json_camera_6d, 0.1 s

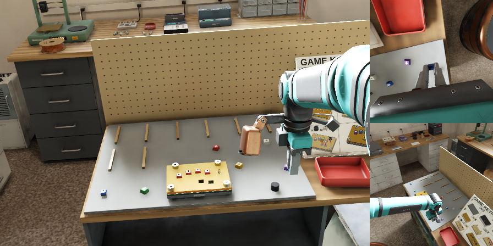R 279 115 997, 6 87 49, 4 49 -87, 14. Base. Camera 1412, -6 -87 -49
{"arm": {"position": [0.279, 0.115, 0.997], "rotation": [0.998, -0.070, 0.003, 0.037, 0.485, -0.873], "gripper": 0.014}, "base": [0.000, 0.000, 0.000]}

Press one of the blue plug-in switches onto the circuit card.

{"arm": {"position": [0.241, 0.114, 0.999], "rotation": [0.998, -0.068, 0.005, 0.037, 0.486, -0.873], "gripper": 0.009}, "base": [0.000, 0.000, 0.000]}
